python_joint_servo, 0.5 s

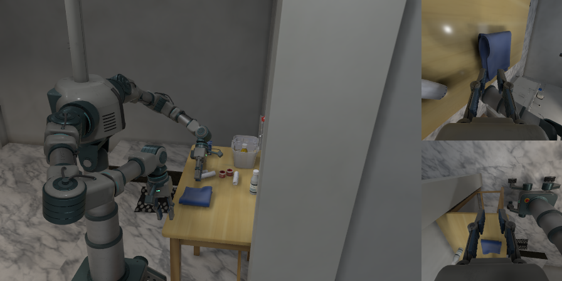R joints 79 68 -89 138 -108 85 -18, 351 -253 183, 15 -1 -99, -99 2 -15, 28. L joints 30 61 -54 103 107 -54 10, 395 195 63, 0 -75 -66, -10 -66 75, 22. Torso joints 424. Base. Camera 583 -1177 909, -9 90 -43, 99 11 4
right.servo_j([1.386, 1.183, -1.546, 2.403, -1.891, 1.475, -0.316])
right.gripper.move(0.028)
left.servo_j([0.525, 1.058, -0.943, 1.799, 1.876, -0.945, 0.177])
left.gripper.move(0.022)
torso.move(0.424)
base.move(0.000, 0.000, 0.000)

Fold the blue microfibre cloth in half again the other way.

left.servo_j([0.749, 1.167, -0.977, 2.093, 1.581, -1.175, 0.664])
